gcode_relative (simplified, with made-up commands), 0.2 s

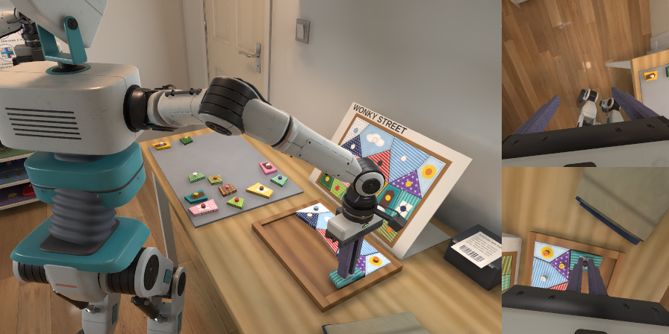R -114 -706 824, 0 0 -100, -67 74 0, 13. L 332 279 1045, 0 0 -100, 50 -87 0, 128. Base. Camera -713 -571 1451, 85 13 -52, 15 -99 0

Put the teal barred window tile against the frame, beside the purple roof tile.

T1 G91 G1 X1.0 Y-0.6 Z-2.8 A0.0 B0.0 C0.0 S0.2
